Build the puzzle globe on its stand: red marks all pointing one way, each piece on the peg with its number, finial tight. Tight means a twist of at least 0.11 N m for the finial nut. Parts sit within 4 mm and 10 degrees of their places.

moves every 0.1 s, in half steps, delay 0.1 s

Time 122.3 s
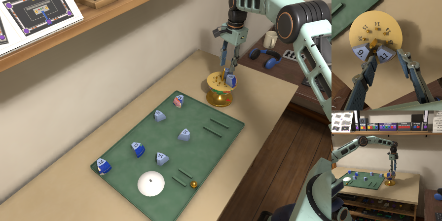C546 R560646474497600500447498585050e577560389

R431460433500516500500
R413484418499520499500
R404494412499522499500
R403500411499522499500
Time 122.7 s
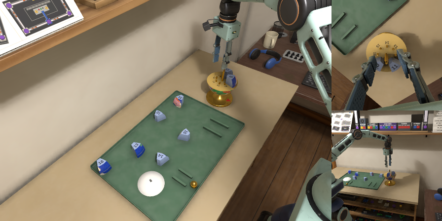C546 R546636461497600501456498590050e569546378

R407502412499522501500
R404502410499522501500
R401500410500522500500
R397498408499522499500
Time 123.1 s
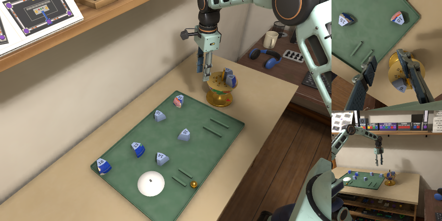C546 R525637442497600502472497596050e560537366

R398498410497522500504
R403498411499522501500e455492449
R405498411500522500500
R403502411500520500500
